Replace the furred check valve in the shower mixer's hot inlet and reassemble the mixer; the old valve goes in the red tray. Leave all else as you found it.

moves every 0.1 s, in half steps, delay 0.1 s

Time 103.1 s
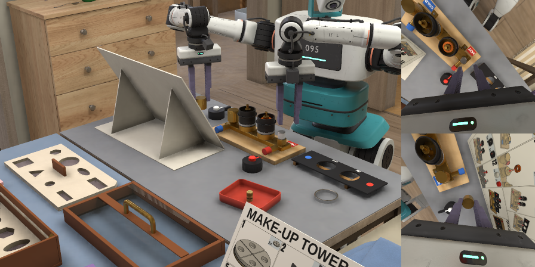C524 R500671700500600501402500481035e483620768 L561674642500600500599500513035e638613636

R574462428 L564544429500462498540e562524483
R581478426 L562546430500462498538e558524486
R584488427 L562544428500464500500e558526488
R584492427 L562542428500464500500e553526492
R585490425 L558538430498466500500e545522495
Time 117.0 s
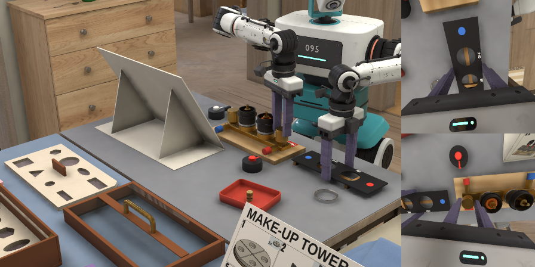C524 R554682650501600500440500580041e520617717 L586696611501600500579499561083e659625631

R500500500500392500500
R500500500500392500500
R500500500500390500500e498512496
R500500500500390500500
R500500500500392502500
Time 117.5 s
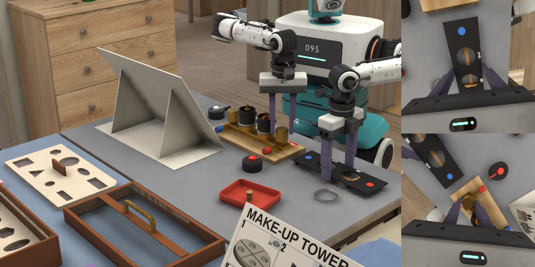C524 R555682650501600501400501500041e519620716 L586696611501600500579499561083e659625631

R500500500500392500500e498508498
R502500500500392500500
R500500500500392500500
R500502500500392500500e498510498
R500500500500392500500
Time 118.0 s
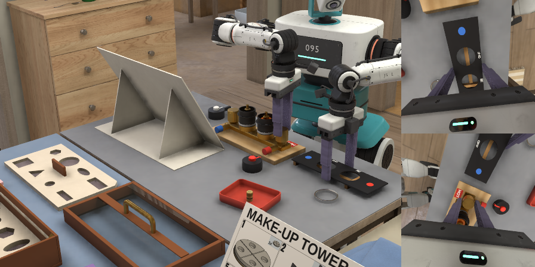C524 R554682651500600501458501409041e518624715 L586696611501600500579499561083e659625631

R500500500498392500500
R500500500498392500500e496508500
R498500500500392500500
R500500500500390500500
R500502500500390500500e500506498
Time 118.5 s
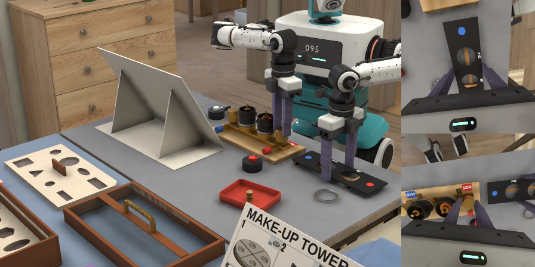C524 R554682651500600500556500417041e518627715 L586696611501600500579499561083e659625631

R500500500500392500500
R500500500500392500500
R500500500500392500500e498504502
R500500500498400500489
R500500498500436500500
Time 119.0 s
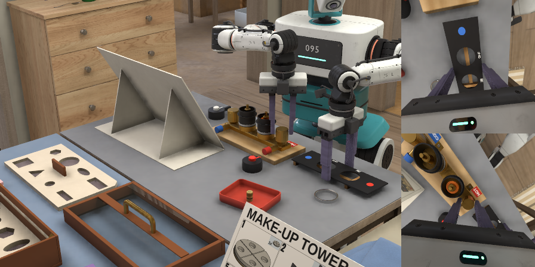C524 R554682650500600499600500506041e517629715 L586696611501600500579499561083e659625631

R500500498500476500500
R500500500
hold
R500500500500500500494
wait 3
R500500500500546500500
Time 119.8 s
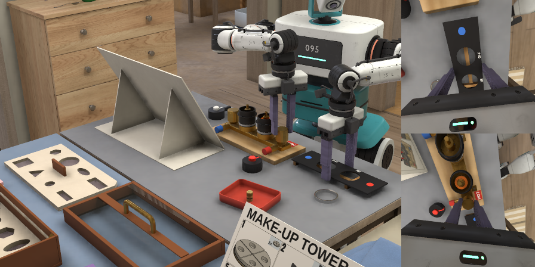C524 R554682650500600499597500525035e517629714 L586696611501600500579499561083e659625631

R500500500500592500500e502490500
R500500500500608500500
R500500500500608500500
R500500500500608500500e502492500
R500500500500608500500
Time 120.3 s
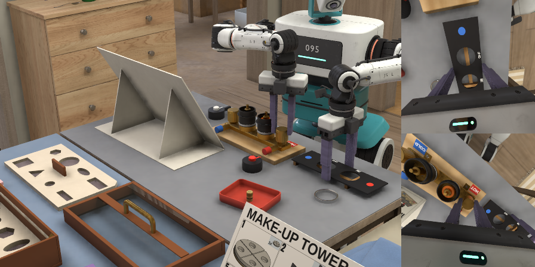C524 R554682650499600499582500443035e518627715 L586696611501600500579499561083e659625631

R498500500500610500500
R498500500500610500500e502488502
R498500500500608500500
R498500502500608500500
R498500502500610500500e500488504
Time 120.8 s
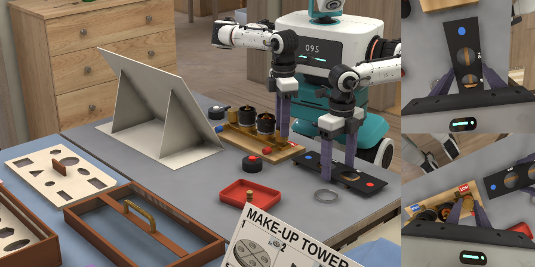C524 R554682650499600500494500400035e518625715 L586696611501600500579499561083e659625631

R498498502500610500500
R498498502502608500500
R498498502502608500500e504486504
R500498504502608500500
R500498504502608500500
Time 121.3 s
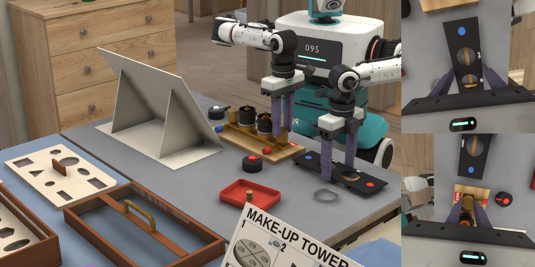C524 R555682650500600500416500446035e518622716 L586696611501600500579499561083e659625631

R500498504502608500500e504484504
R500498504500610500500
R500498504500610500500
R500498504502608500500e508484503
R500498504502608500500
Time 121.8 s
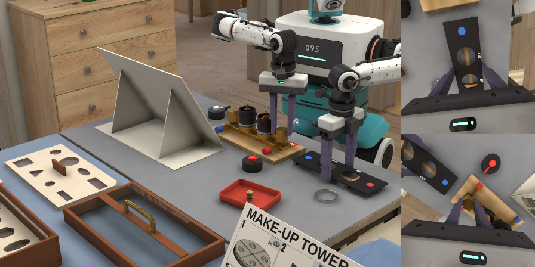C524 R554682650500600500411500545035e519619717 L586696611501600500579499561083e659625631

R502498504502608500500
R502498502500608500500e508482505
R502498502500608500500
R502498502500608500500e510480505
R502498502500608498500
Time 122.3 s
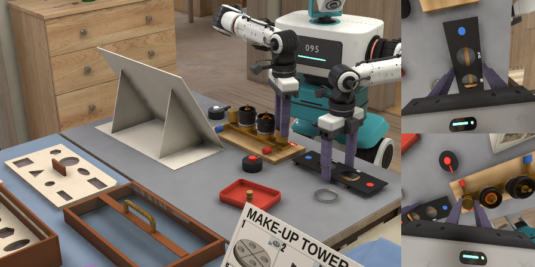C524 R554682650500600500493500600035e521615718 L586696611501600500579499561083e659625631

R502498502500608498500
R502498502500602500514e511480505
R502498502500564500506
R500498500500524500500
R498498500
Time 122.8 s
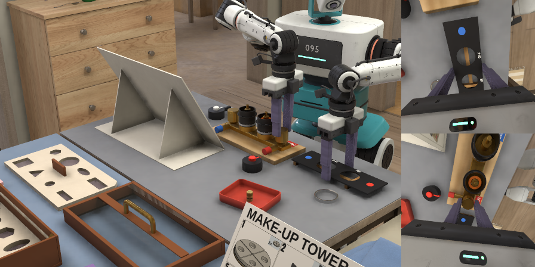C524 R554682650500600499574500567049e523610719 L586696611501600500579499561083e659625631

R500500500
hold
hold
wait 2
R500500500500454500500
R500500500500408500500e492516495
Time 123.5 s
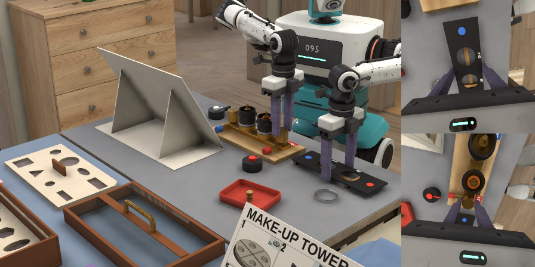C524 R554682650500600499571501570041e523610719 L586696611501600500579499561083e659625631

R500502500500392500500
R500500500500392500500
R500500500500392500500e492514495
R500500500502392500500
R500500500500392500500
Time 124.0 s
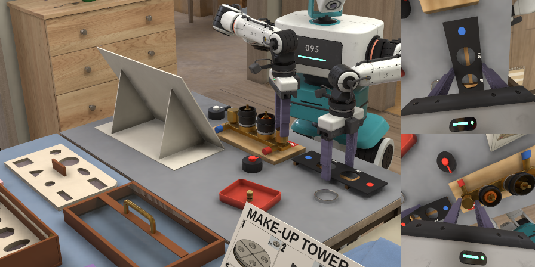C524 R554682650501600500477500597041e521615718 L586696611501600500579499561083e659625631

R500500500500392500500e494514497
R498500500500392500500
R500500500500390500500
R500500500500392500500e498510498
R500500500500392502500
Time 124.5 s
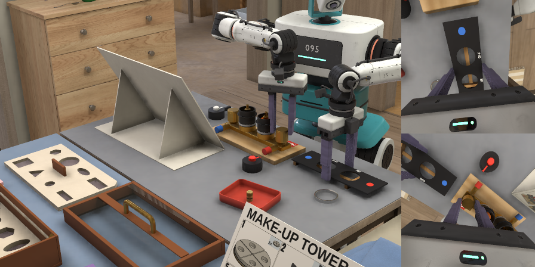C524 R555682650501600501402501521041e519620717 L586696611501600500579499561083e659625631

R500500498500392502500
R502502500500392500500e498512496
R500500500500392500500
R500500500500390500500
R500500500500390500500e498508498
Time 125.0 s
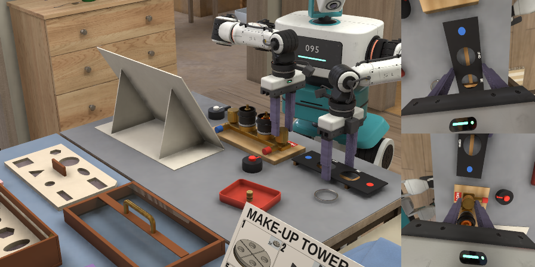C524 R554682651500600501432500426041e518624715 L586696611501600500579499561083e659625631

R500500500500392500500
R500500500500392500500
R500500500500392500500e498506500
R500498500498392500500
R500500500498392500500
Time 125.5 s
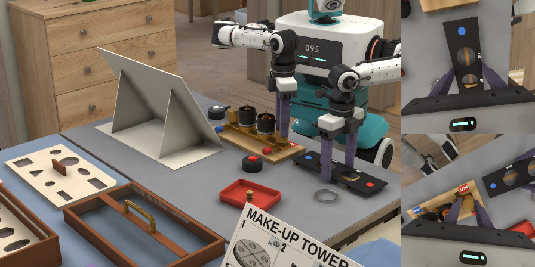C524 R554682651499600500529500404041e518626715 L586696611500600500579499561083e659625631

R500502500500392500500e500508498
R500500500500392502500
R500498500500392500500
R500500500500390500500e500506496
R500500500500390500500
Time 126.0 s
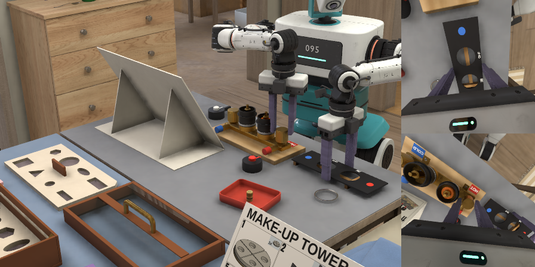C524 R554682650500600499597500476041e518628714 L586696611501600500579499561083e659625631

R500500500500400500488
R500502500500438500500
R500500498500476500500
hold
hold
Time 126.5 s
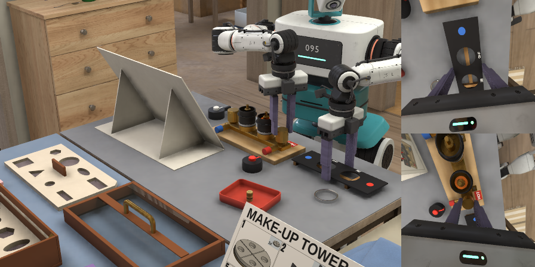C524 R554682650500600500597500525035e518630714 L586696611501600500579499561083e659625631

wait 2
R502500500500546500500e500490504
R502500500500592500500
R502500498500610500500
R502500498500610500500e500492504
R500500498498610500500
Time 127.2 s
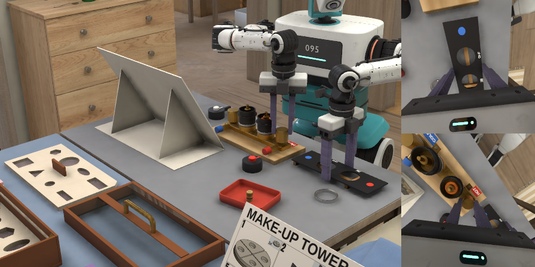C524 R554682650500600500596500470035e518628714 L586696611501600500579499561083e659625631

R500500498500610500500
R500500498500610500500e502490502
R500500498500608500500
R500500500500608500500
R500500500500610502500e502488504
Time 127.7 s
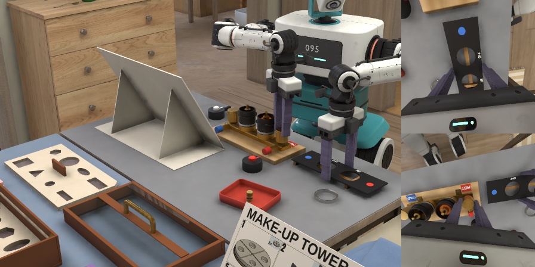C524 R554682650500600500513500401035e518626715 L586696611500600500579499561083e659625631

R500500500500610500500
R500500500500610500500
R500500500500610500500e502486504
R500500502500610500500
R500500502500610500500
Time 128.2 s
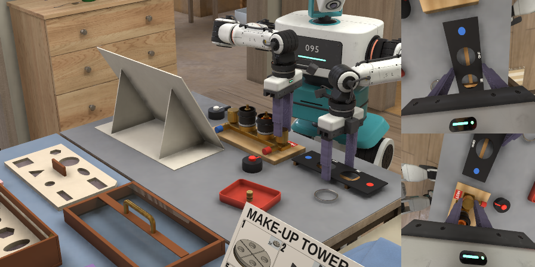C524 R555682650500600500420500439035e518623716 L586696611501600500579499561083e659625631

R500498502502608500500e506486503
R500498502502608500500
R500498502500610500500
R500498502500610500500e504484504
R502498502500610500500
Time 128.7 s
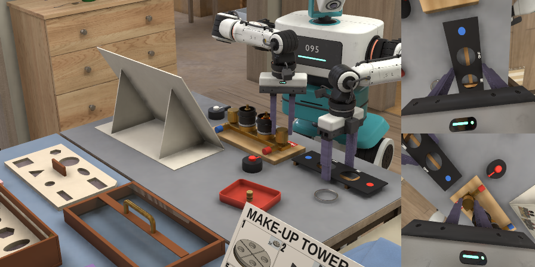C524 R554682650500600500408500538035e519619717 L586696611501600500579499561083e659625631

R502498502500610500500
R502498502500608500500e508482503
R502498502500608498500
R502498502500610498500
R502498502500612500500e510480505
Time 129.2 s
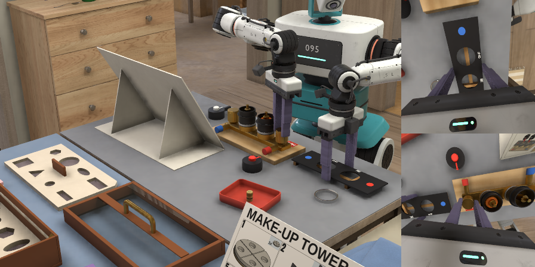C524 R554682650501600500475500597035e520616717 L586696611501600500579499561083e659625631

R500498500500604500504
R500498500500566500500
hold
R500500502
R500500502500502500500
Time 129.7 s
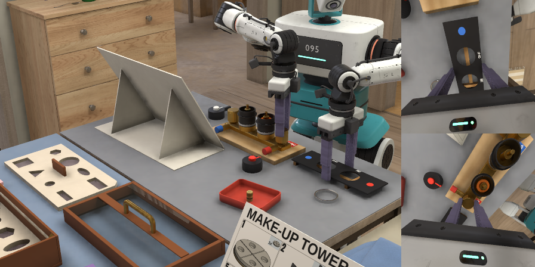C524 R554682650501600499543500590035e522613718 L586696611501600500579499561083e659625631

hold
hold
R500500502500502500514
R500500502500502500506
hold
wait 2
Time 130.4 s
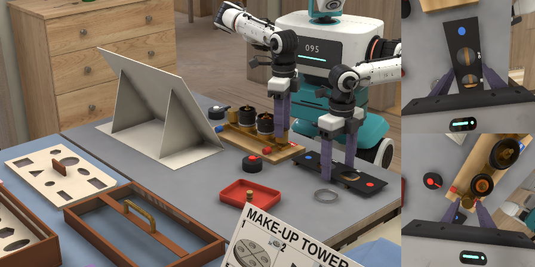C524 R554682650501600499544500590049e522613718 L586696611501600500579499561083e659625631

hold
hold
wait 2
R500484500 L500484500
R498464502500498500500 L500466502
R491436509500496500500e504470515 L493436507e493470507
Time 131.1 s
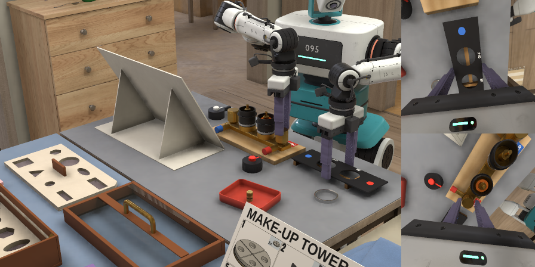C524 R554678650501600499544500590041e522612719 L586693611500600500579500561083e659624631

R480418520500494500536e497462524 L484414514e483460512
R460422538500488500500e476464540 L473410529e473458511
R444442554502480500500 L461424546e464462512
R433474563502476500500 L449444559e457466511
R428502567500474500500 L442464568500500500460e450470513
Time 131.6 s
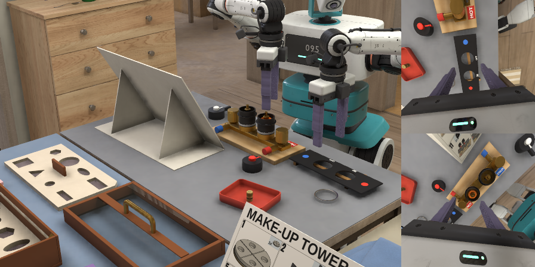C524 R542662661501600499531501595077e513603731 L578672621500600500579500561073e651614634

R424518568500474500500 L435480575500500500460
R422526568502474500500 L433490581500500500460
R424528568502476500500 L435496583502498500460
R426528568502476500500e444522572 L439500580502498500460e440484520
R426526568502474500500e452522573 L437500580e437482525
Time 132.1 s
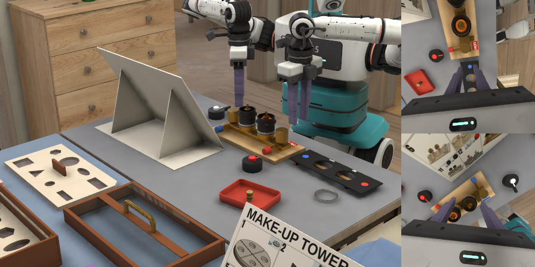C524 R524668679501600499509501600077e497607747 L562669641501600500579499562033e638609637

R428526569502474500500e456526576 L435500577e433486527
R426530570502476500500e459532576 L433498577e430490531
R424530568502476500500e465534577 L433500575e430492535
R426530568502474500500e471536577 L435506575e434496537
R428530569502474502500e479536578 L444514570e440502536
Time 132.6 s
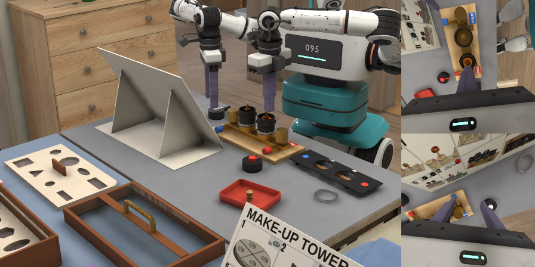C524 R502676700502600499482501598077e483618773 L542669665501600500579499562000e616605648

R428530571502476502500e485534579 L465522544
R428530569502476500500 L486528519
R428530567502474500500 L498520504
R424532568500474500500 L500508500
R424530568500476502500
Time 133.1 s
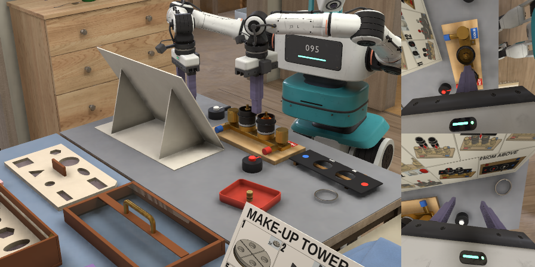C524 R482685719502600500459501591077e481629794 L538674671500600500579499562000e610607651

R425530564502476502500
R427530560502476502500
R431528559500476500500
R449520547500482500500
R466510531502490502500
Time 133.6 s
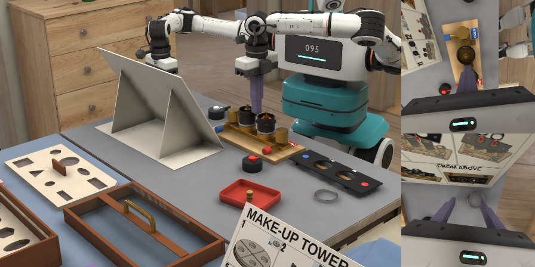C524 R463693735502600500440501580077e484637807 L538674671500600500579499562000e610607651

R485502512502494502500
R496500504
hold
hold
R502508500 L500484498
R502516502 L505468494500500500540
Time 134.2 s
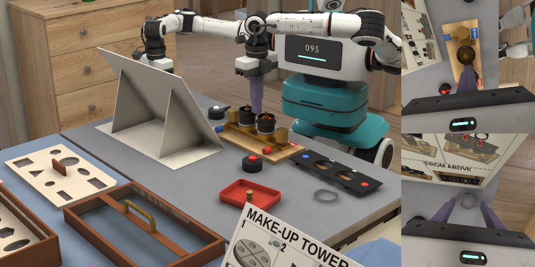C524 R461693737501600500438500579077e484637808 L538674671500600500579499562000e610607651

R502518504 L523460474500500500540
R502518502500500500460 L540464450500500500540
R502512500500500500460 L552488433500502500540e558498468
R500506500500500500460 L558518426500502500540e564508463
R500504500e502494502 L563532424500502498540e567518461
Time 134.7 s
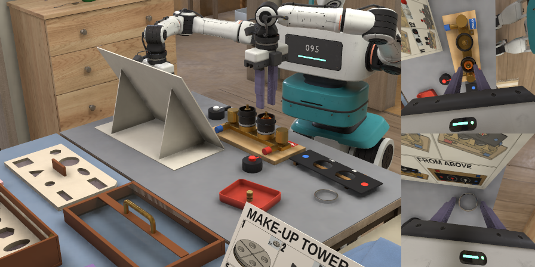C524 R462697738501600501438500579077e484638809 L547667659500600500579500561052e623606644

L563534424500502498539e564522463
R500498498500500500460 L561534422e564524467
R500500500500500500490 L561536422e566528471
R500500500500500500490 L563536422500502500500e563528477
R500500500500500500490 L565534423e562526481
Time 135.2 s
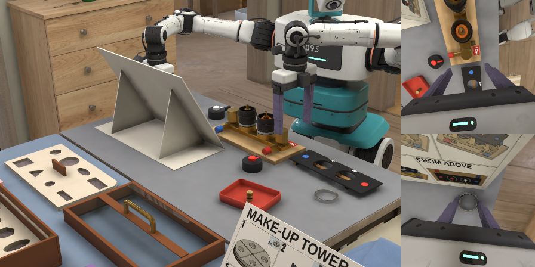C524 R462698738501600500438500579059e484637809 L562676640500600501580500560102e637612636

L565532423e558526484
L565534423498502498500e556528488
L560532426e547526491
L554530433e539522494
L535530456
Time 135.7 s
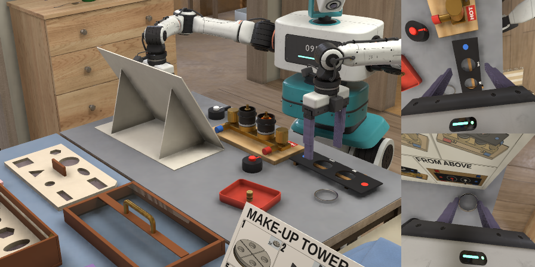C524 R462698738501600500438500579059e484637809 L580685618500600501581499559102e653619632

L517530478
L505518492
L502506498500500500500
hold
hold
